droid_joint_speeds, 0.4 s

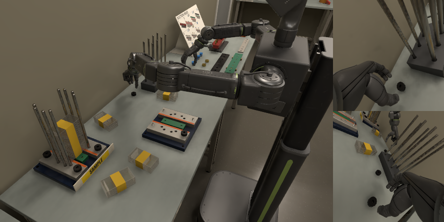R joints 71 77 -77 108 91 -49 -11, 497 -310 88, 0 0 -100, 78 63 0, 45, tips 13 11 105, 17 69 105, 3 69 105, -11 69 102, -23 71 91. L joints 91 13 -105 56 88 -43 19, 688 23 80, -1 0 -100, -88 48 1, 42, tips 13 -12 104, 20 -67 106, 5 -66 105, -9 -33 56, -18 -33 50. Torso joints 716. Base. Camera 103 882 691, 33 -72 -61, -91 -42 1

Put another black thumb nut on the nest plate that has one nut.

[0.00, 0.00, 0.00, 0.00, 0.00, 0.00, 0.00, 0.44, 0.000, 0.000, 0.000, 0.000, 0.000, 0.000, 0.000, 0.000, 0.000, 0.000, 0.000, 0.000, 0.000, 0.000, 0.000, -0.13, -0.14, 0.05, -0.29, 0.04, 0.04, -0.18, 0.48, 0.000, 0.000, 0.000, 0.000, 0.000, 0.000, 0.000, 0.000, 0.000, 0.000, 0.000, 0.000, 0.000, 0.000, 0.000, 0.000, 0.000, 0.000, 0.000]
